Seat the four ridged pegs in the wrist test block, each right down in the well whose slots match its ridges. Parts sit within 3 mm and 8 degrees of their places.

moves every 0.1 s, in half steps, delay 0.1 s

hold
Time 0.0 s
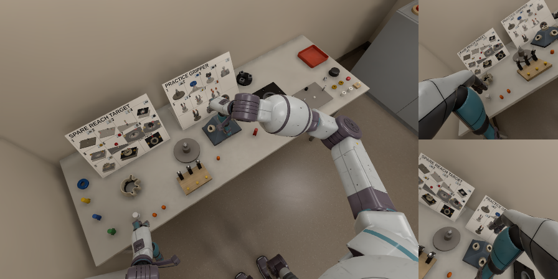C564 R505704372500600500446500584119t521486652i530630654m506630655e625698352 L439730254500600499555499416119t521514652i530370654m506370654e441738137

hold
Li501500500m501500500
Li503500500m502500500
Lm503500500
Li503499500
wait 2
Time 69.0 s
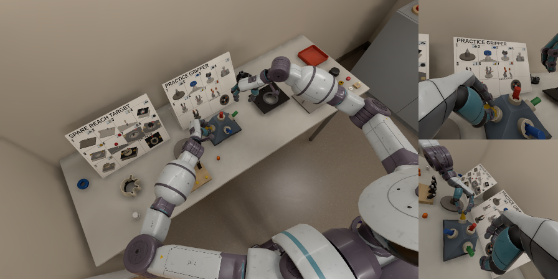C564 R538734425494600506402493517045t522525653i533590654m509591654e670710382 L487762395546579541557510418006t522457652i534434654m509426654e444706243

L507508503
hold
hold
hold
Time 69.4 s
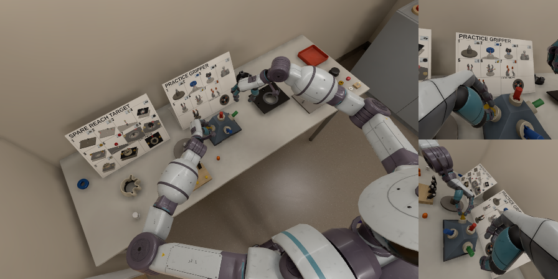C564 R538734425494600506402493517045t522525653i533590654m509591654e670710382 L488763396545579541560507421006t521457652i533435653m509426654e445708244

Lt499486496i500501500m499513494
L504504502t500495499m500505498
Lt500501500i500499500m501500500
Lm500499500
Lt500501500i500499500
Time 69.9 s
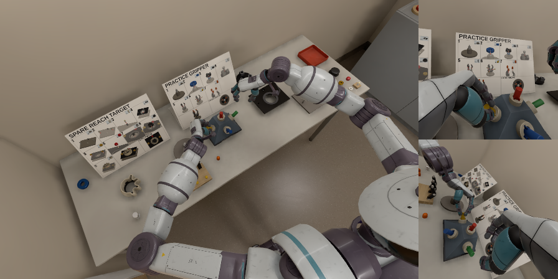C564 R538734425494600506402493517045t522525653i533590654m509591654e670710382 L488763396545579541560507421009t521458653i534434654m509423654e445708244

Lt500501500i500498500m500500499
Lt500503500i500496500m500498500
Lt500508500i501488501m500494500
Lt500511500i502479501m500489500
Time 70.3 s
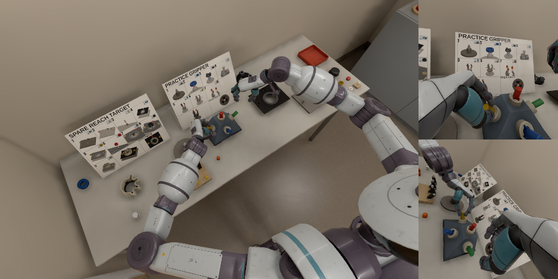C564 R538734425494600506402493517045t522525653i533590654m509591654e670710382 L488763396545579541560507420013t521460653i534432653m509422654e445709244

L502500501t500512501i500481501m500487500
Lt500511500i499486500
L500500500t500506500i499495500m500496500
Lm501500500
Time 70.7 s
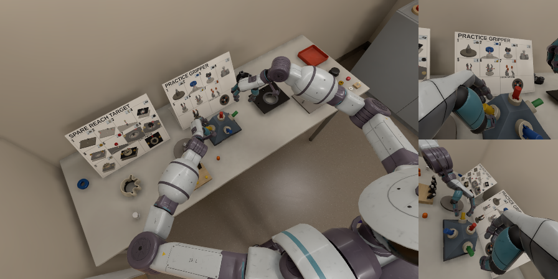C564 R538734425494600506402493517045t522525653i533590654m509591654e670710382 L488763396545579541560507420045t521474653i534410654m509408654e445709244

Lm500501500
Lm500501500
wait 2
L498498499
hold
L498496499
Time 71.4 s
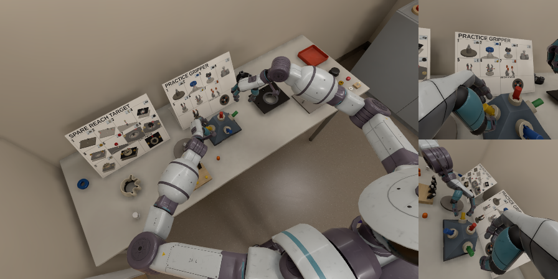C564 R538734425494600506402493517045t522525653i533590654m509591654e670710382 L488763396545579541560507421045t521475653i534410654m509409654e445709244

L499496497
L495492496
L491486491
L482472485
